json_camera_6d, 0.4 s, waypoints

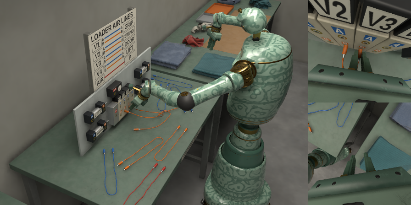R 387 -380 2331, -21 84 50, -32 -54 78, 26. L -129 26 1990, -51 52 68, 45 -51 73, 11. Base. Camera 1234, 1 -82 -57
{"right": {"position": [0.387, -0.380, 2.331], "rotation": [-0.924, -0.003, -0.382, -0.319, -0.543, 0.776], "gripper": 0.026}, "left": {"position": [-0.129, 0.026, 1.990], "rotation": [-0.730, -0.683, -0.028, 0.451, -0.512, 0.731], "gripper": 0.011}, "base": [0.000, 0.000, 0.000]}

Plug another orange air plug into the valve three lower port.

{"right": {"position": [0.385, -0.380, 2.332], "rotation": [-0.925, -0.002, -0.381, -0.319, -0.542, 0.778], "gripper": 0.026}, "left": {"position": [-0.139, 0.022, 1.994], "rotation": [-0.724, -0.689, -0.038, 0.450, -0.513, 0.731], "gripper": 0.007}, "base": [0.000, 0.000, 0.000]}
